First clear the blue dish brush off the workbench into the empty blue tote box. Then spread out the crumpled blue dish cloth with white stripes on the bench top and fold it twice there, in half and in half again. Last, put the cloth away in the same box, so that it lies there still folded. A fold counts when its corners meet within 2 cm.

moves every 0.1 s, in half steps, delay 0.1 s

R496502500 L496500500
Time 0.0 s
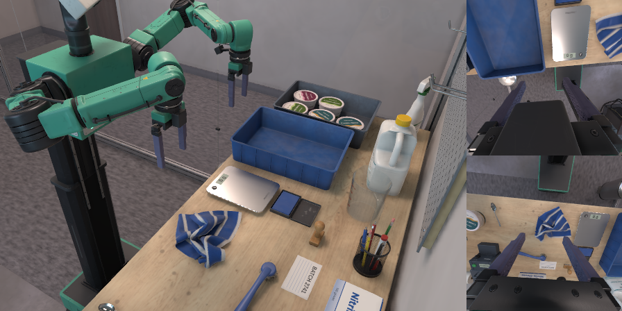C537 R465646447500600500548500588080e401604414 L507657544500600500452500412080e456599600

hold
L496502502
L496502508496502500500
L498500512494504500500e496506506
L500500514492506500500e494504506
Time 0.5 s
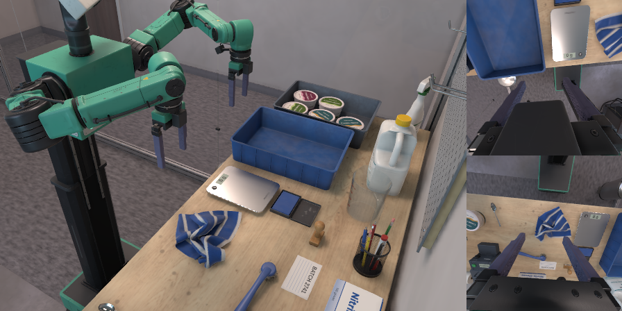C537 R466646447500600500548500588080e402604414 L508657545500600498451498413080e456601601

L500500516490510500500e494508508
L500502516488512502500e494516510
L498506516486514502500e494520510
L496510512484518502500e492522512
L496510506480522500500e496528510
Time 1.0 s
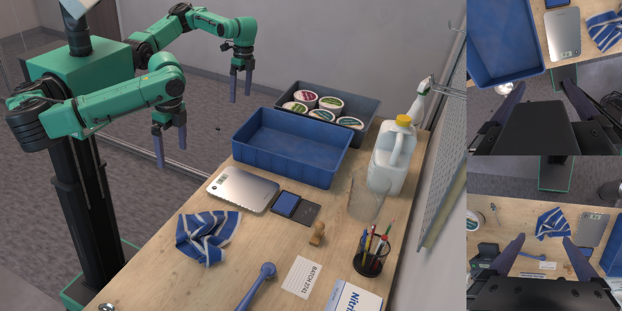C537 R465646447500600500548500588080e402604414 L509657548497599488443489418080e454606604

L496514498478528500500e500534508
L494516490476532499500e506540504
L492516478476538497500e512552502
L491514464474544495500e524564491
L491514450474548493500e534568483
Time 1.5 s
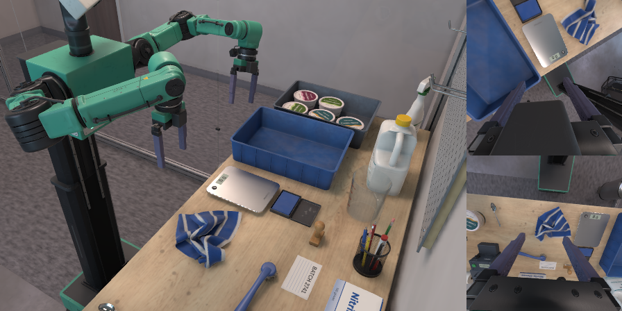C537 R465646447500600500548500588080e402604414 L510661545490594466421472446080e453615607

L491512438474552491500e539564475
L490504428476556487500e543554465
L490496422478560482500e549538457
L486492420480564480500e551520451
L486488422483566476500e551512445
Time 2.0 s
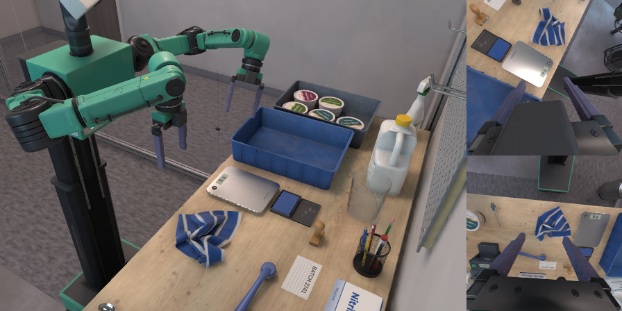C537 R466646447500600500548500588080e402604414 L509662527478586454403475500080e462627600

L486484426487566472500e549500443
L489484434493566470500e547484441
L491482446497566470500e541470445
Re512500508 L493480454501564470500e535464445
Re512498508 L495478464505560470500e529460447
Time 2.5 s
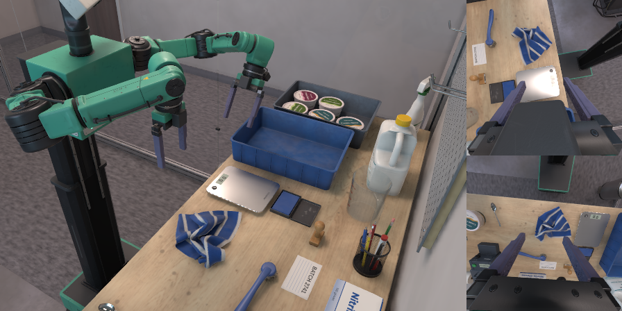C537 R465646447500600500548500588080e402604414 L507657509473589464420500560080e474625586

L499476472507556470500e523456450
L504476480509552470500e517452454
L508474488511546472500e511450458
L510472494513542476500e505450462
L510474498514536478500e503456466
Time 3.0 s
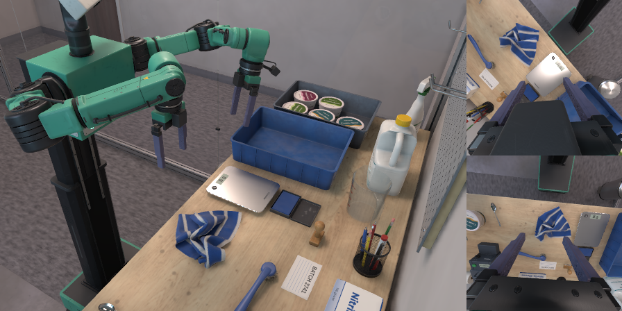C537 R465646447500600500548500588080e402604414 L509651503485598484461509592080e478612575

L510474502514530480500e499462472
L510476504514524484500e497466474
L508480504512518488500e497472476
L504484504508514490500e498478482
L502488504506510492500e498486488
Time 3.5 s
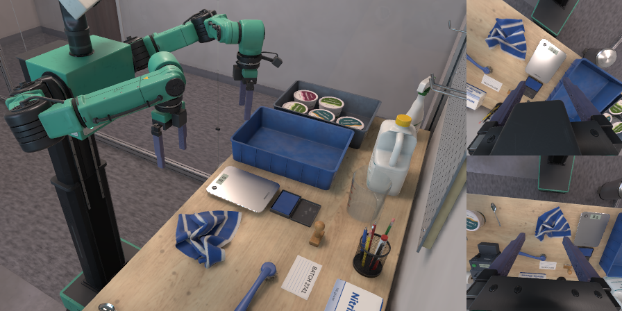C537 R465646447500600500548500588080e402604414 L512644504497600498485502599080e477602569

hold
hold
hold
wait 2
L492500498
L492502498
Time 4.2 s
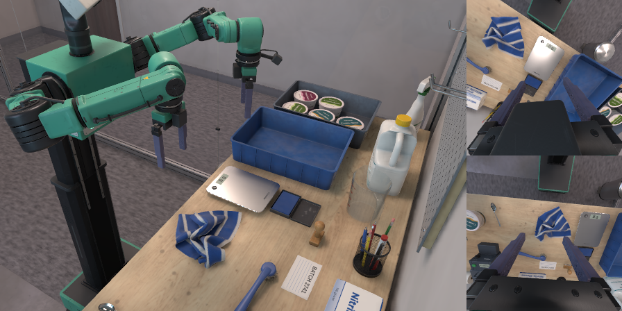C537 R466646447500600500548500588080e402604414 L513643504500600500488500599080e477600568

hold
L494502500
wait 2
R496504498 L496502498
R496514498e510512506 L496512498e502512492
R494528498e510528506 L496528500e502528492
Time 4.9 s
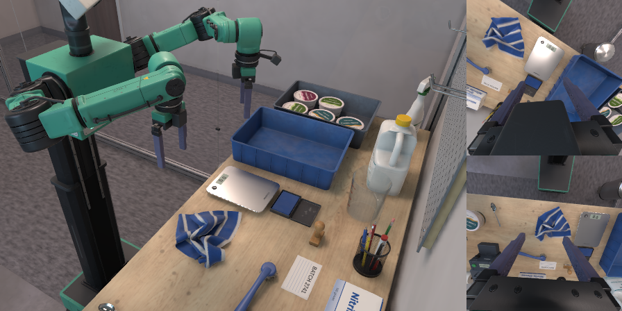C537 R466646447500600500548500588080e402604414 L512643504500600500488500599080e477600569

R496540500e510540506 L496540500e502540494
R496550500e512544506 L496548500e504546494
R496552500e510544506 L496552498e504546494
R496546498e510542506 L496548498e502544494
R496542498e510540506 L494540500e502542492
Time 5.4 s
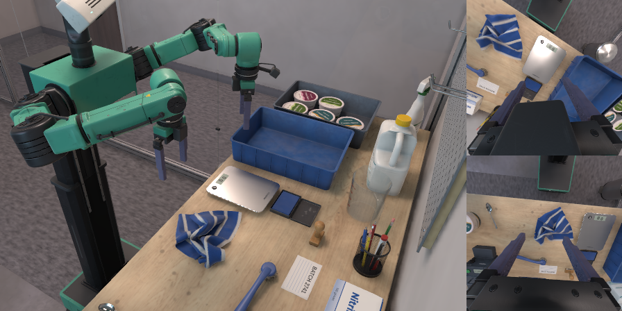C537 R465656447500600500548500588080e402614414 L512653504500600500488500599080e477610569

R496544500e510542506 L494542500e502544494
R496544500e510542506 L496542500e504544492
R496540500e510540506 L498540500e504542492
R496540498e510538506 L496540498e502540492
R496542498e510540506 L496542498e502542492
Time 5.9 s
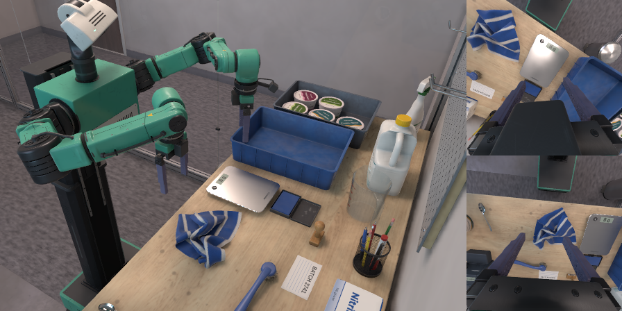C537 R465669447500600500548500588080e402626414 L512665504500600500488500599080e477621569

R496542500e510540506 L496542498e502544494
R496538500e510538508 L496536500e502540492
R496526500e510532508 L496526500e500534492
R496512500
hold
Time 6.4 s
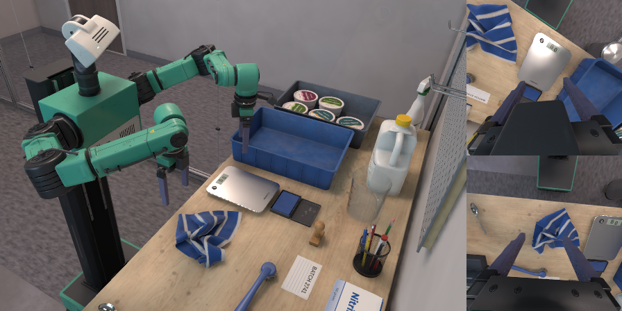C537 R465679447500600500548500588080e402636414 L512675504500600500488500599080e477632569

hold
hold
hold
R504506492502508496500
R516512484502516492494
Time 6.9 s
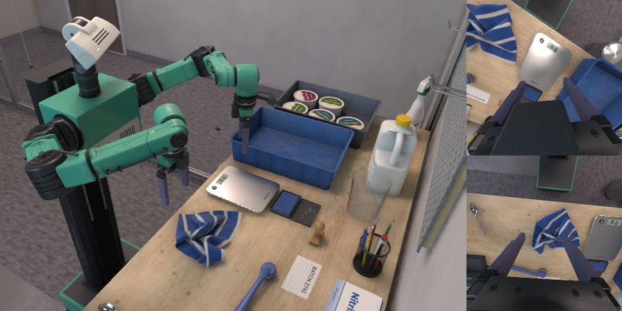C537 R465679447500600500548500588080e402636414 L512675504500600500488500599080e477632568

R533524471504532486500
R551534459506548480489
R559536453505556476500
R561536451505558476495
R559536451505558476500
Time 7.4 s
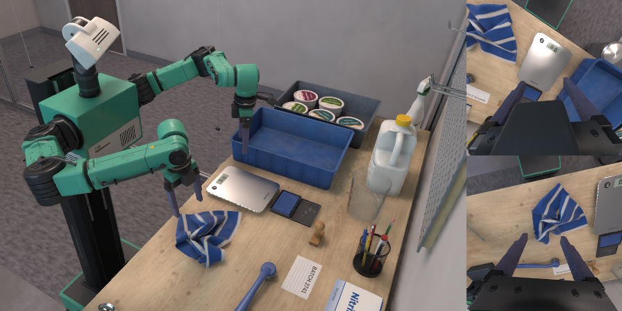C537 R475684440512599501570491570069e400640412 L512675504500600500488500599080e477632568

R559536451503556474496
R559536451503556474500
R559534449505558474495
R559534449505558474500
R559534449505556474495
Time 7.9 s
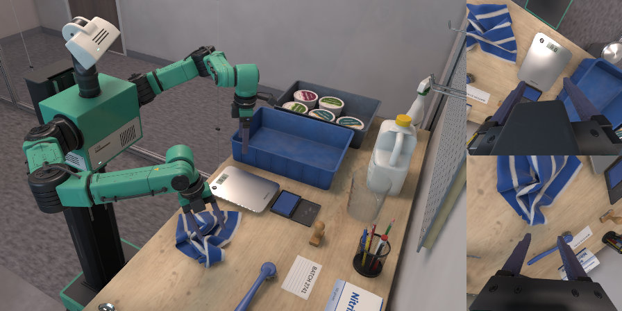C537 R492694426532595494592471525055e402645412 L512675504500600500488500599080e477632569

R559534449505556474500
R557534449503558474495
R555534449503558474500
R551532451505554476500
R537522463504540482500
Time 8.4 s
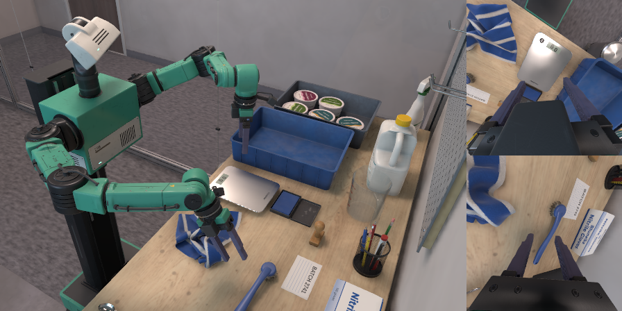C537 R510704410545586475580449469045e410649416 L512675504500600500488500599080e477632569

R520514478500524488500
R506506492500510492500
R498502498
hold
hold
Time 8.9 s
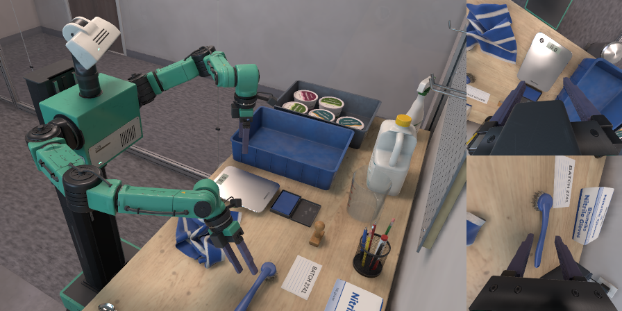C537 R516707405547582467567443453045e414651420 L512675504500600500488500599080e477632569

L496502500
hold
R494502500
R492502500
hold
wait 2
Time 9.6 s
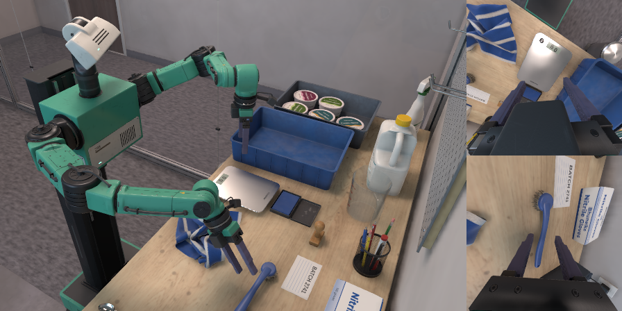C537 R516707405547582467567443453045e414651420 L512675504500600500488500599080e477632569

R498510496500502500497
R502520490
R512540482
R518552478500500498492
R518552480
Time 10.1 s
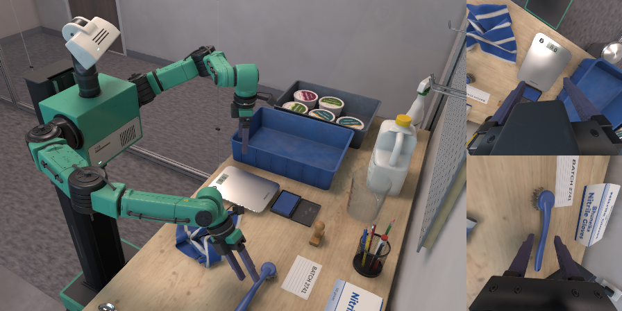C537 R518713402546582467567443452034e416654422 L512675504500600500488500599080e477632569

R514542484498498500491
R508530488
R504518494500500498496
R498510496
R496508498500500498479
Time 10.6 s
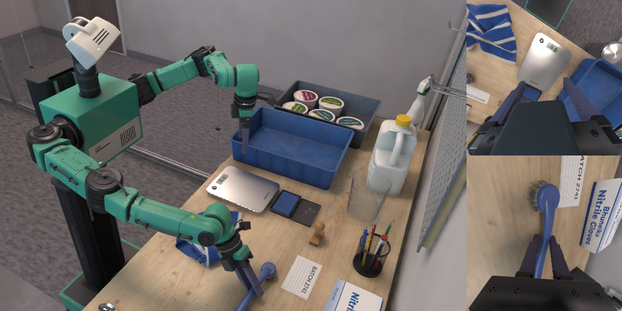C537 R522722398546582467567443453021e422660429 L512675504500600500488500599080e477632569

hold
R494506500
R486492504
R478472508
R468438517 L494500496
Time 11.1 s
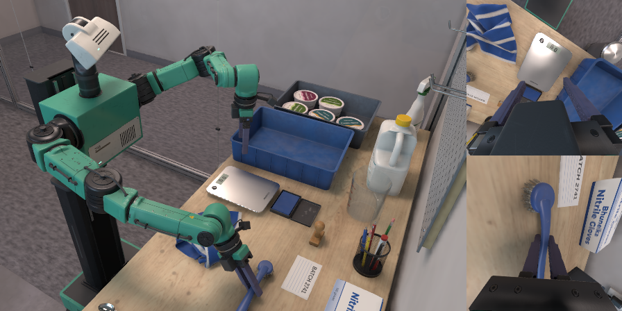C537 R522721399547582467567443453015e422660429 L512676504500600500488500599080e477632568

R455416529500496500500 L492498494500500500497
R453426543500480502500 L490500490500502502500
R457450555500460502500e455476465 L488502482500504504493
R461470563500446500500e455488467 L489504474500506504500
R459480569502442502500 L487504470500506504496
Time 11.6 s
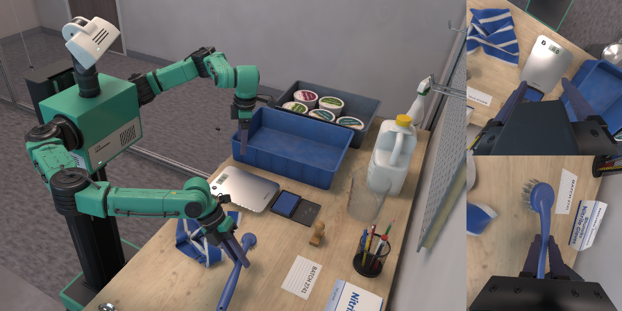C537 R512704410553581476575442468015e409650416 L511675501497600500490500600073e477632566

R460484575502440502500 L485502470500506506500
R458484577502438500500 L485502470500506506496
R458484577502438500500 L487502470498506504500
R456486575500438500500 L485502470498506504497
R454486577500438500500 L485502470500506506500
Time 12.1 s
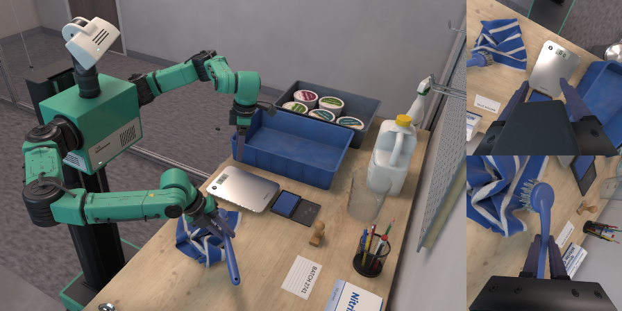C537 R502700430557582508581442513015e397652409 L508676493492600500496499600062e478632559

R454486577502438500500 L487502470500506506496
R454486575502438500500 L487502470500506506500
R454486575502440500500 L485504470498506506496
R452484575500440500500 L485502470498506504500
R450484575500438500500 L485502470500506504496
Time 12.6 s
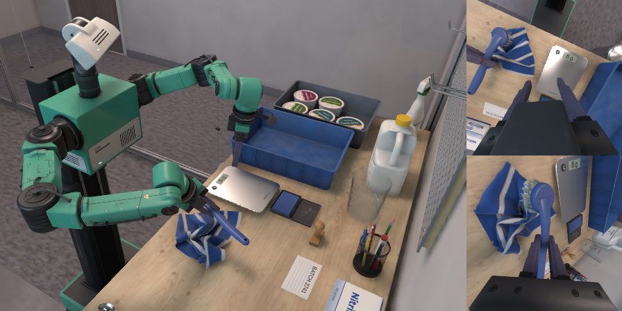C537 R491696450544582537561442554015e394655408 L506676485486599501502499600054e478632550

R450484573502438500500 L485502470500506506500e493498456
R449486571502438502500 L485504470500506506496
R449486569500438502500 L487502470500506504500
R451486567500442500500 L485502472498506504500
R461488551502456500500 L488502480498504504500
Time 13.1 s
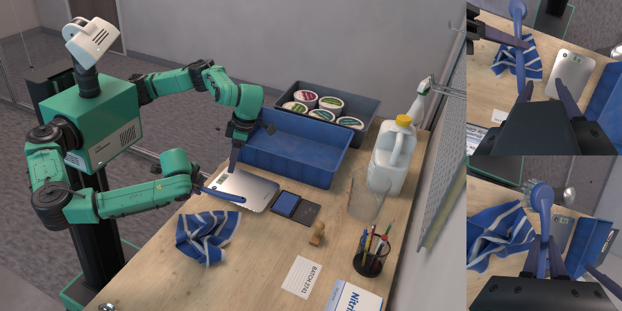C537 R480692468519582554527443577015e401657411 L503676477482598502507499600046e477632540

R473494531502472500500 L490502488
R484498514500486500500 L492502494500502500500
hold
L496502500500500500500
hold
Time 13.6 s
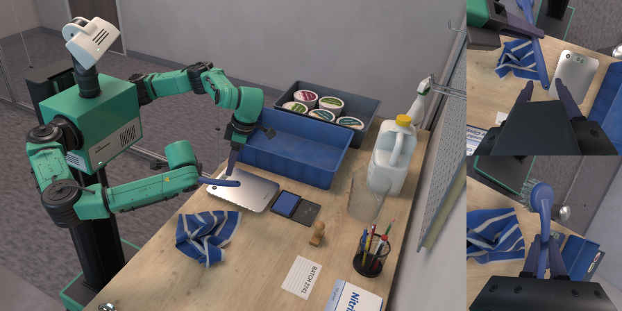C537 R474690476505582557508443582015e405657413 L502676474480598502510500599046e476633536

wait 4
L494500502
hold
hold
hold
L492512500500498500500
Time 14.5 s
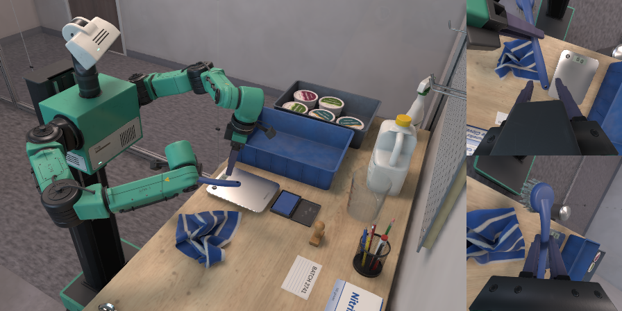C537 R475690476505582557508443582015e405657413 L502676474479598502510500600046e476633537

L486524500500496500500
L476544499500492500500
R496500500 L470560499500488500500
L474556499e508516514
L484544500
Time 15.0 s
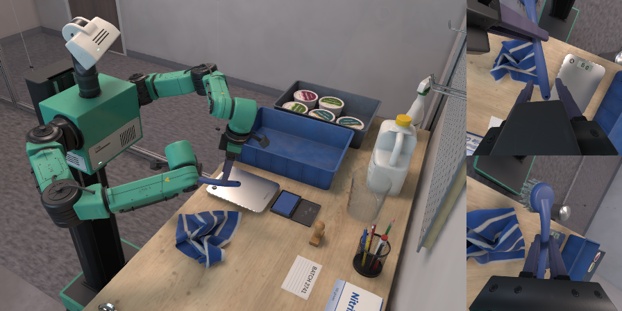C537 R475690476505582557508443581015e405657413 L498685474479598501504500600046e478636541

L490528500
L492518500
L494508500
hold
hold
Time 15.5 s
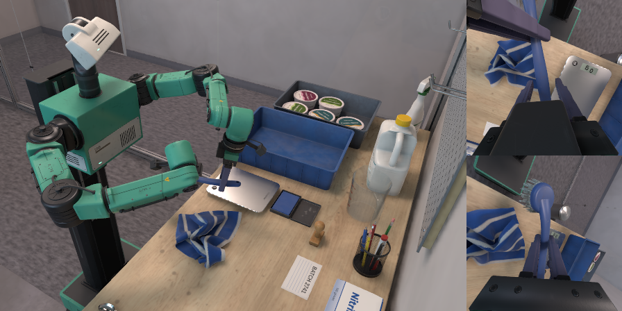C537 R475690476505582557508443582015e405657413 L496692474479598501503500600046e479638543

L496500500500500500460
L496500500500500500460
L496502500500500500460
L496502500500500500475
hold
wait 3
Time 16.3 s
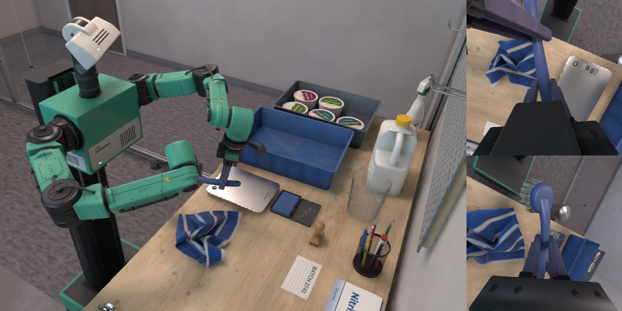C537 R474690476505582557508442581015e405657413 L496692474479598500502500600025e479638543

R496502498500500500527
hold
hold
hold
R496486488e506484502
R495458466
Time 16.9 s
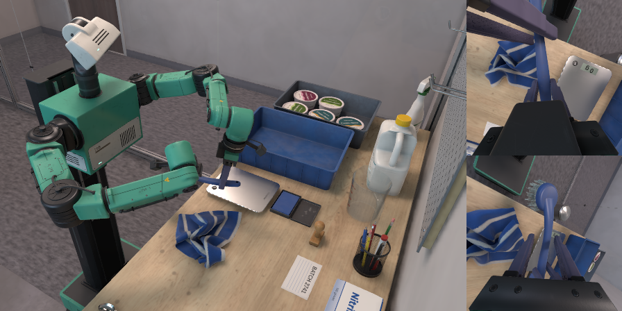C537 R474690475505582557508442581042e405657413 L496692474479598501503500600024e479638543

R499436444
R502430428
R503446440
R499476470
R498496494
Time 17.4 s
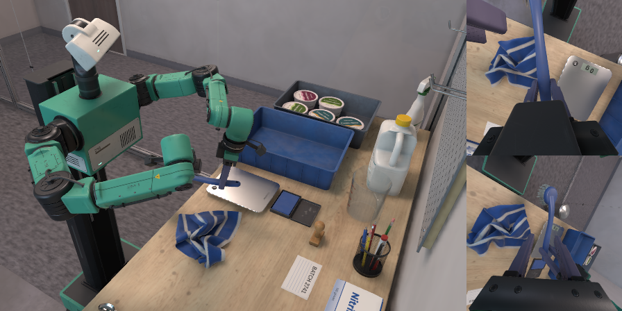C537 R476675461506582558508442581042e404650412 L496692474479598501503500600024e479638543

hold
hold
R496504496498500500500 L500500512500492500500
R498504488496502500497 L511498528500480500500
R500506480494504500500 L525496553500460500500e505494552
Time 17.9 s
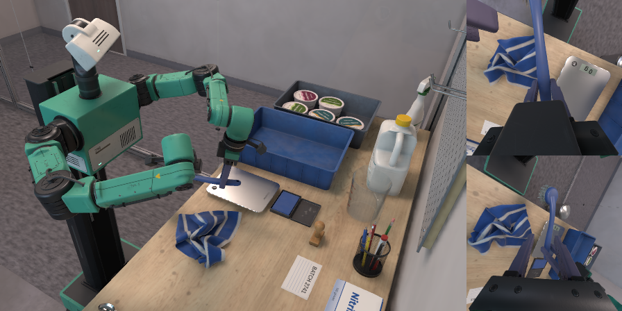C537 R476675460505582557508443582042e404650413 L497692476479598500499500600024e479638544

R501506470490506502500 L538494577500444500500e504494574
R503508466488506502500 L542494589500438500500e500500580
R503508466488506502495 L544494589502438502500e492504574
R503510466488506502500 L544494587502436502500e487506568
R503512466488506502500 L544494585502436500500e485508562
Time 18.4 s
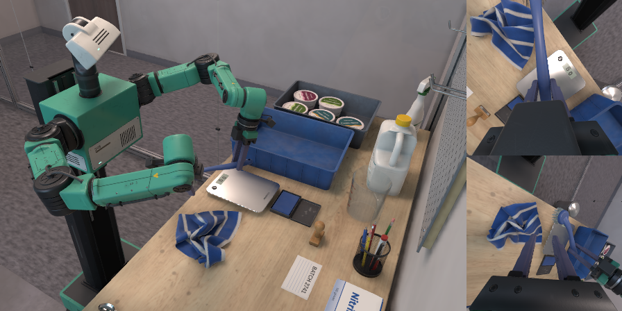C537 R477676452506587549514451586034e404647413 L509690497482598488447500585024e479637565

R505516470486506502500 L546496587502436500500e483508556
R507520474486506504500 L546498587502438500500e483510548
R509522476486506504500 L548500589502438500500e483512542
R512524478486506502500 L548500587500436500500e483512538
R510524478488506502500 L548500587500436500500e487512530
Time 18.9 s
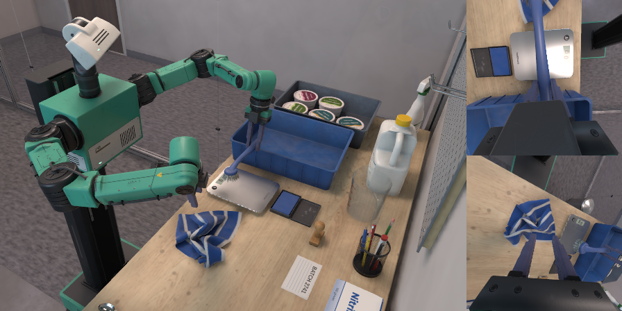C537 R481681444505593537520463590034e406645414 L523690521492598481408500539024e474640583

R510526478488506502500 L548500587502438500500e485508524
R510526478488508502500 L546500587502438500500
R510524478486508502500 L548500587500436500500
R512524478486506502500 L548500589500436500500
R512524478488506502500 L548502589502436500500
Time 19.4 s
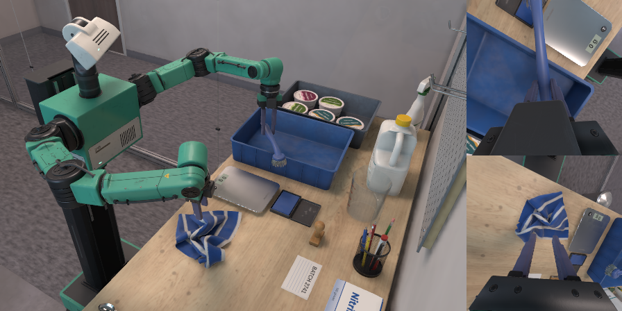C537 R484687439504597526527474593034e409645417 L537690545503598479402499479024e469643592

R510524478488506502500 L546500589502436498500
R510526478486506500500 L546500589500436498500
R510526478486506500500 L546502587500438498500
R510526480488508502500 L544506585502440498500e521486472
R514530480486508502500 L536524575502446498500
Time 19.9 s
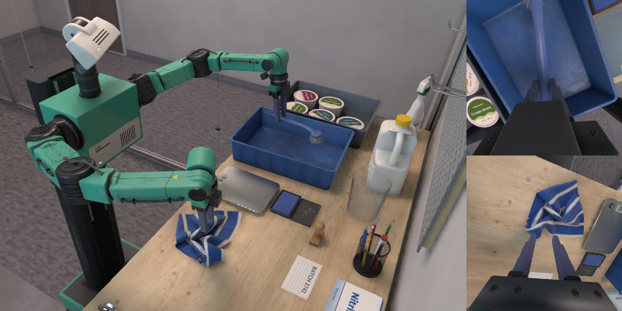C537 R488693433503599515532485593034e413645420 L550690567513598484427499431024e469645592

R516536480484508502500 L525546561502456498500
R516538486484508504500 L507576544502472498500
R516536490486506504500 L497594526500486498500
R508526494490504500500 L492600512500496498500
R500514496 L492590502
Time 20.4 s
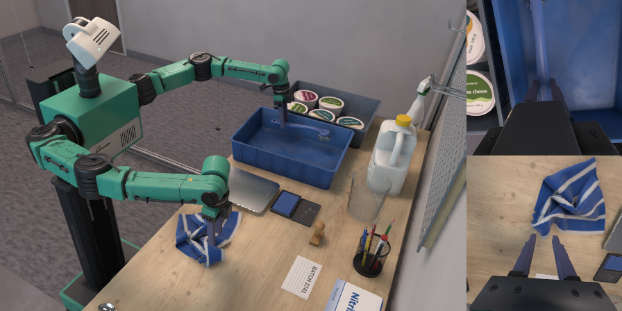C537 R494703429499600501539499592034e420647426 L557708583518598491456499410024e469648592

R496506498 L492568496
L492546496
L492526498
L492516498500500500510
hold
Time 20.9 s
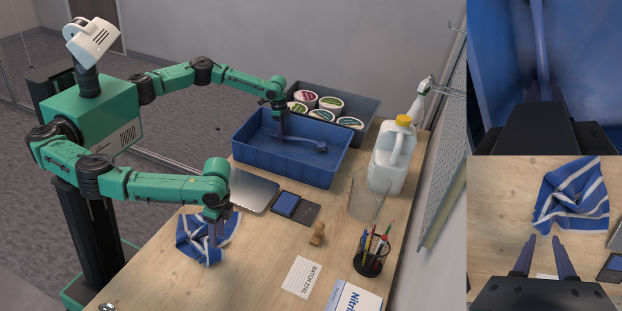C537 R495704428500600500540500592034e420647427 L557723583519598490456500410024e470652592

hold
hold
hold
hold
hold
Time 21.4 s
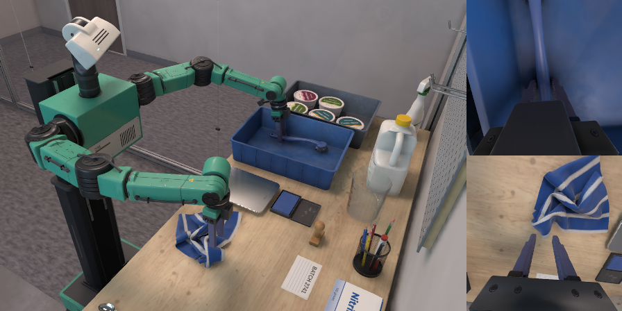C537 R494704428500600500540500592034e420647427 L556723583518598491456500410034e470653592

L492488498
L490470500
L488434498
L486406494e502472496
L492396482500500502500
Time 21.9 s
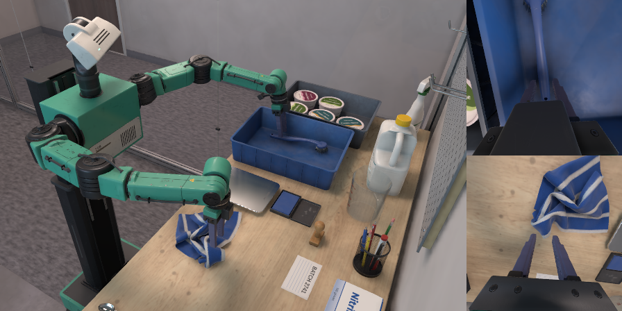C537 R495704428500600500540500592034e420647427 L556713583519598491456500410034e468651594

L497398466502500504500
L485424438502498506500
L470452415502498506500
L458476405504500506500
L450492401502500506500
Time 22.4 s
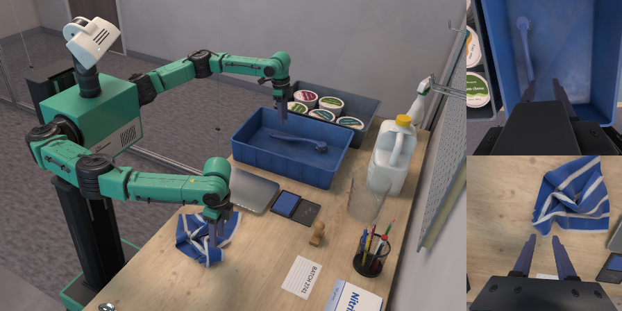C537 R495704428500600500540500592034e420647427 L552693569515599492457500410034e469645591

L448502399500498506500e510490484
L448506399502498506500e512484478
L448506397502500506500
L450506397500500506497
L450506397500500506497
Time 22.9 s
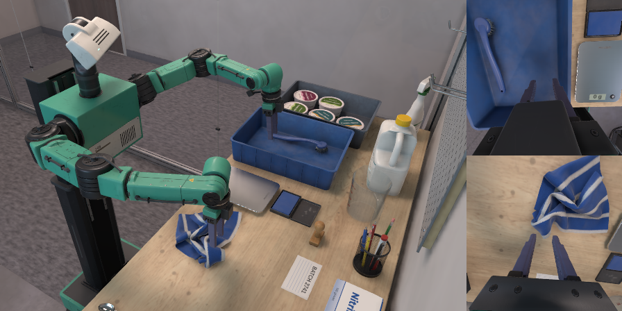C537 R495704428500600500540500592034e420647427 L540693542511599495457500410034e471642589

L448510399502498506500
L450512401e523484449
L450516401500500504500e523484444
L452518401500500506500e523490438
L452522401500500506500e523494432
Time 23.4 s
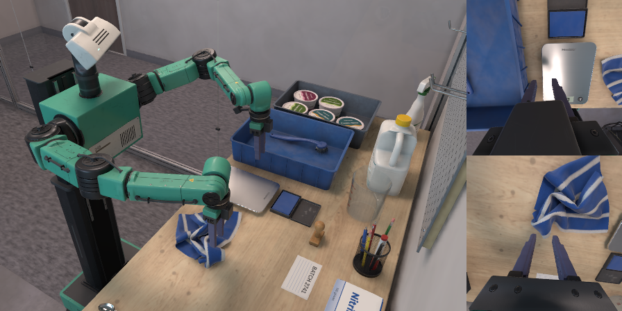C537 R495704428500600500540500592034e420647427 L527696515507600497459500409031e476639578

L452522401500500504500e518494428
L452522403500498504500
L452522403500498504500
L452524403500500504500
L452526403500500504500
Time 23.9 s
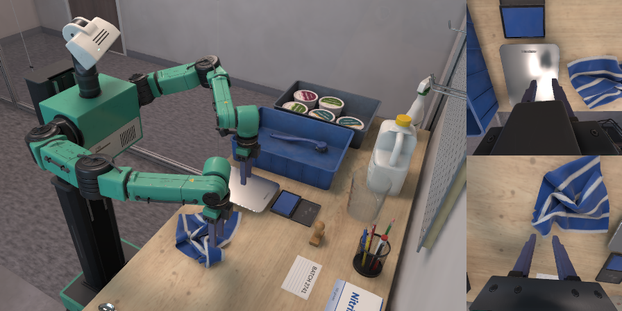C537 R495704428500600500540500592034e420647427 L514702488502600499460500409031e480637559

L454526409500498504500e496510412
L467524439
L483520470500500500500
L494514492
hold
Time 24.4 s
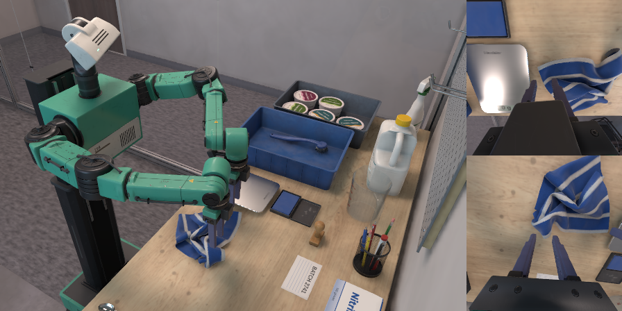C537 R494704428500600500540500592034e420647427 L506708471500600501460500408031e479639541

hold
L496500500
hold
hold
R492502500 L498500500
hold
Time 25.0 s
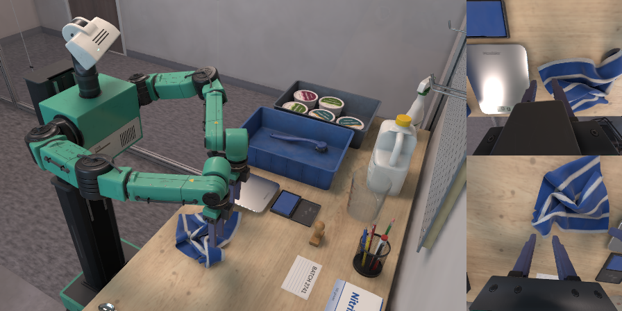C537 R495704428500600500540500592034e420647427 L506709471500600500460500408031e480640541

hold
hold
L508534498500490500497
L518564496500482500500
L516568496500484500500
